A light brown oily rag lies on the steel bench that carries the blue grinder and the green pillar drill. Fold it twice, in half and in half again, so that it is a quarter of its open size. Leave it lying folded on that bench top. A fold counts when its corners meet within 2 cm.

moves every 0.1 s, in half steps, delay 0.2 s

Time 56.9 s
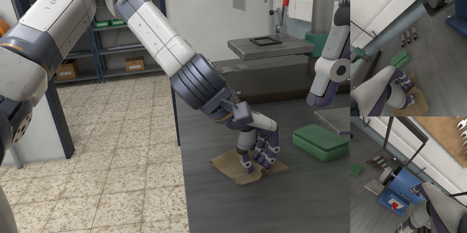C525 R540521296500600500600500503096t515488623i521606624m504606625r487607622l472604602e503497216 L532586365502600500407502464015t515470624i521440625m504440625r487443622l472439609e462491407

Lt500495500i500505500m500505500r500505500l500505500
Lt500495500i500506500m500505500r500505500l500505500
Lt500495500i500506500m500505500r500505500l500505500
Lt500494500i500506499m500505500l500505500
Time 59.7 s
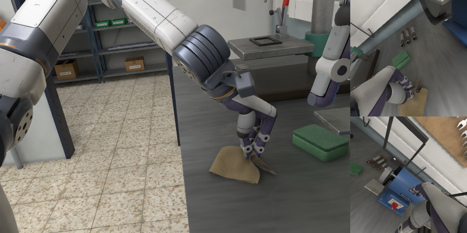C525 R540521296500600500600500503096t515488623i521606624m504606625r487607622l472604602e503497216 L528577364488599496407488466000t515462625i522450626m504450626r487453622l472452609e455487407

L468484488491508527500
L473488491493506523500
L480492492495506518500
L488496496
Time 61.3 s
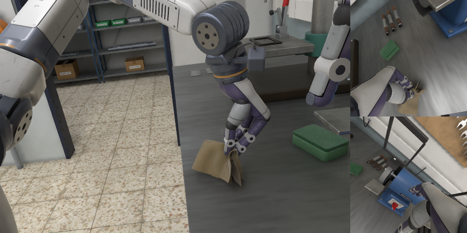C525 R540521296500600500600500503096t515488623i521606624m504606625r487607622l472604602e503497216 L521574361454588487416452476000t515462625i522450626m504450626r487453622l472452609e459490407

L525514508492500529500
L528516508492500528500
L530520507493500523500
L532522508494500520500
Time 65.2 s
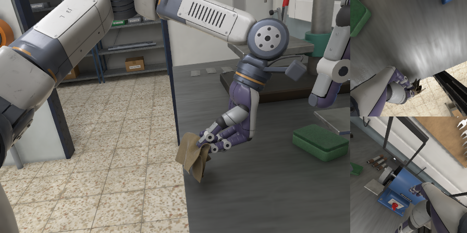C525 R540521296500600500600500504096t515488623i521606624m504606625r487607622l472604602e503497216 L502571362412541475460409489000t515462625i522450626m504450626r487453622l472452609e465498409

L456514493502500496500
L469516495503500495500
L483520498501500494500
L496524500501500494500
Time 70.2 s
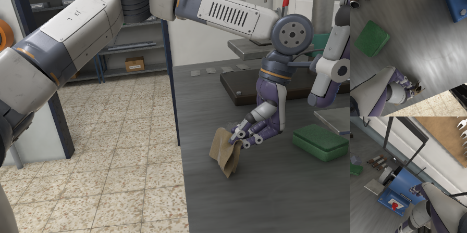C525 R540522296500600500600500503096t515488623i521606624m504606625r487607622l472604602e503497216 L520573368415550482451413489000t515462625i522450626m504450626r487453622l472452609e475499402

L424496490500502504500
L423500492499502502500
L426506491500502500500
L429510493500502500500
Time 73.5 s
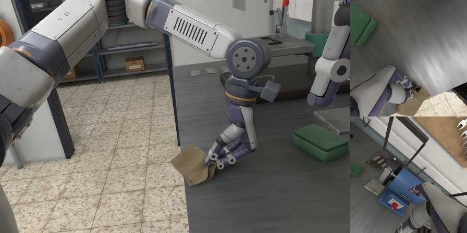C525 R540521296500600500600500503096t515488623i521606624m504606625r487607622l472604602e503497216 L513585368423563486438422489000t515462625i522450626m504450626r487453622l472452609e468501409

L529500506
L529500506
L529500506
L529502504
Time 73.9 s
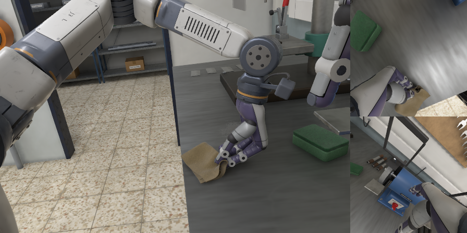C525 R540521296500600500600500503096t515488623i521606624m504606625r487607622l472604602e503497216 L518585369423563486438422489000t515462625i522450626m504450626r487453622l472452609e472502406

L529502506
L527500505
L522500505
L516500504
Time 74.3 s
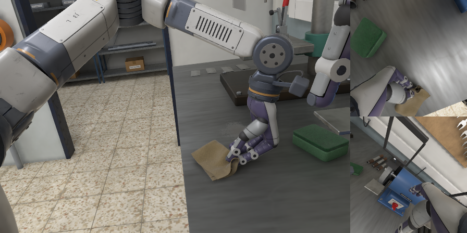C525 R540521296500600500600500503096t515488623i521606624m504606625r487607622l472604602e503497216 L523585370423563486438422489000t515462625i522450626m504451626r487453622l472452609e476503404

hold
hold
hold
L502498501t501490497i499506498m500502499r500499500l500498500
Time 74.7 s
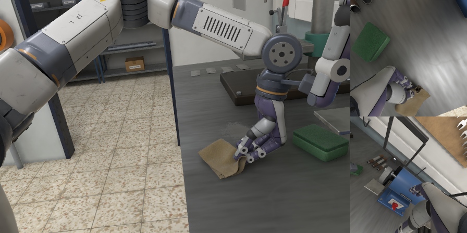C525 R540521296500600500600500503096t515488623i521606624m504606625r487607622l472604602e503497216 L526585371423563486438422489000t515462625i522450626m504450626r487453622l472452609e477503403

L502496501t501497498i499498500m500495500r500492500l499492501
L502494501501500498500t501506499i499494499m500489500r499485500l499485501
L500494500t501508499i499486500m500486500r500488500l500486500
L500494500501500498500t501509500i500485499m500486501r501492500
L503496499t500505500i500490500m500488501r501495500l501495499
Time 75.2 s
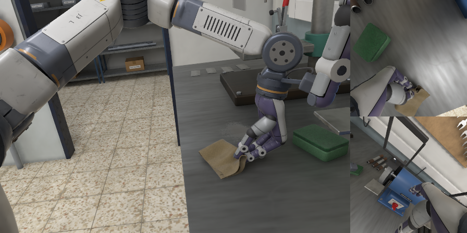C525 R540521296500600500600500503096t515488623i521606624m504606625r487607622l472604602e503497216 L526584371424563487437423489003t515464624i521448626m504445625r487443622l471441610e477502403

L508498502499500497500m500489501r500496500
L512498502m499490501
L516498504501500498500i500501500m499491502
L519500503501500498500
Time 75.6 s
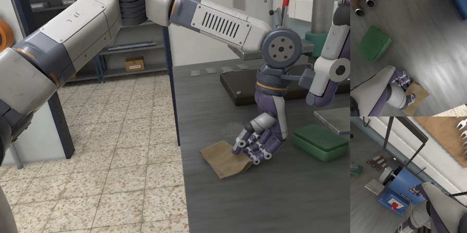C525 R540521296500600500600500503096t515488623i521606624m504606625r487607622l472604602e503497216 L528583371425565487436424489020t515471624i521435625m504437624r487435622l472434609e476502403

L521500504499500497500m500494502
L518496505500500496500t500507500i500493500m500487501r500493500l500492500
L510484507502500488500t500510500i500490500m500484501r500490500l500490500
L504468509504500479500m500485500l500491500
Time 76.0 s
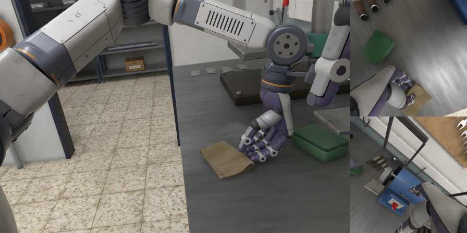C525 R540521296500600500600500503096t515488623i521606624m504606625r487607622l472604602e503497216 L531582371426566487435425489022t515471624i521436625m504433625r487435622l472433609e478502402

L498452512505500473500t500504500m500493500
L495442513506500467500t500506500i500494500m500499500r500494500l500494500
L490444515506500467500t500517500i500483500m500491500r500485500l501487500
L483448516506500467500t500519500i500481500m500488500r500484500l501484498
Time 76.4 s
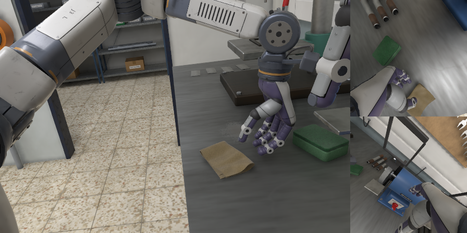C525 R540522296500600500600500503096t515488623i521606624m504606625r487607622l472604602e503497216 L532575374437577489424436487044t515481624i521426625m504417625r487425622l472423609e468497406

L473448518507500465500r500486500
L464446517506500463500l500494498e403510549
L455446517507500465500e402526551
L451450515506500467500t500501500
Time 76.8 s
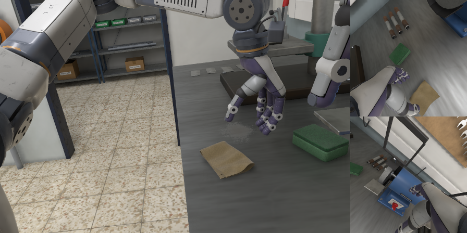C525 R540522296500600500600500503096t515488623i521606624m504606625r487607622l472604602e503497216 L529565377458590493411457484078t515499624i521407625m504406625r487407622l473408608e451496414

L454454515506500467500
L458460512506500471500
L466468509505500478500
L474476507505500482500
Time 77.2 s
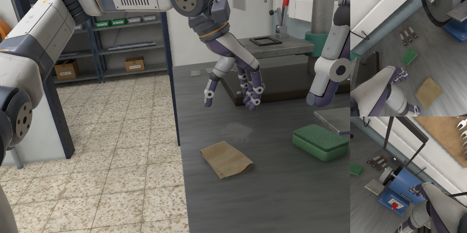C525 R540521296500600500600500504096t515488623i521606624m504606625r487607622l472604602e503497216 L520554380483599497403483483080t515501624i521406625m504406625r487406622l473404607e434506423

L485488503
hold
L500500500
hold
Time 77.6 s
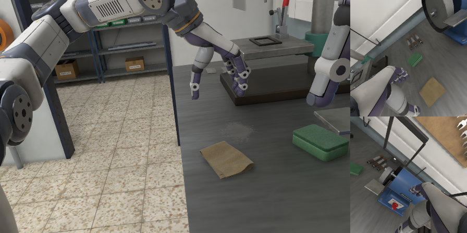C525 R540521296500600500600500503096t515488623i521606624m504606625r487607622l472604602e503497216 L516551381492600499402492482080t515501624i521406625m504406625r487406622l473404607e429513426

hold
hold
hold
hold
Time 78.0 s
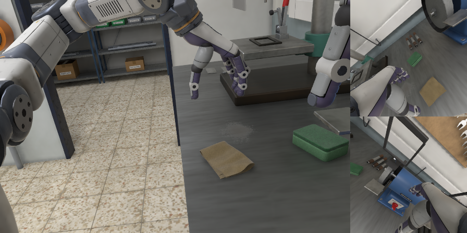C525 R540521296500600500600500503096t515488623i521606624m504606625r487607622l472604602e503497216 L516551381491600499402491482080t515501624i521406625m504406625r487406622l473404607e429513426

hold
hold
hold
hold
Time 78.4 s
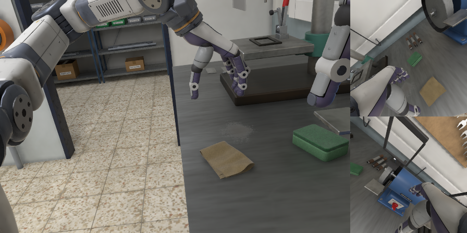C525 R540521296500600500600500503096t515488623i521606624m504606625r487607622l472604602e503497216 L516551381491600499402491482080t515501624i521406625m504406625r487406622l473404607e429513426

hold
hold
hold
hold
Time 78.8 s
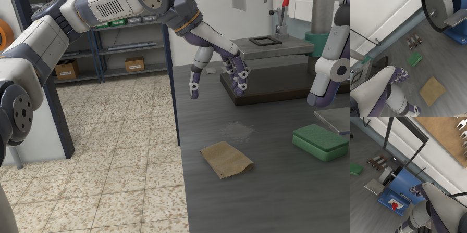C525 R540521296500600500600500503096t515488623i521606624m504606625r487607622l472604602e503497216 L516551381491600499402491482080t515501624i521406625m504406625r487406622l473404607e429513426

done
